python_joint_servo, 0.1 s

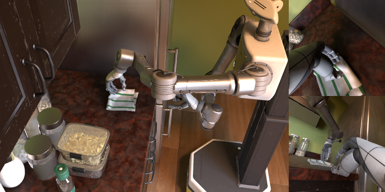R joints 23 -5 -80 91 -81 -102 98, 448 125 962, 90 -4 -43, 39 -37 85, 15, tips 15 29 134, 16 73 136, 7 47 80, -11 43 71. L joints 88 37 -90 87 76 -67 73, 722 56 953, -31 0 -95, -95 0 31, 33, tips 14 -26 135, 25 -75 135, 7 -75 135, -11 -75 131. Torso joints 733. Camera 415 1296 2099, 10 -72 -69, -99 -14 1
right.servo_j([0.394, -0.089, -1.397, 1.596, -1.421, -1.787, 1.710])
right.gripper.move(0.015)
right.move_thumb(0.015, 0.029, 0.134)
right.move_index(0.016, 0.073, 0.136)
right.move_middle(0.007, 0.047, 0.080)
right.move_ring(-0.011, 0.043, 0.071)
left.servo_j([1.531, 0.638, -1.571, 1.513, 1.319, -1.161, 1.269])
left.gripper.move(0.033)
left.move_thumb(0.014, -0.026, 0.135)
left.move_index(0.025, -0.075, 0.135)
left.move_middle(0.007, -0.075, 0.135)
left.move_ring(-0.011, -0.075, 0.131)
torso.move(0.733)

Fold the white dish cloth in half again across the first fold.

right.move_middle(0.007, 0.046, 0.080)
left.servo_j([1.531, 0.645, -1.571, 1.534, 1.313, -1.164, 1.284])
left.gripper.move(0.032)
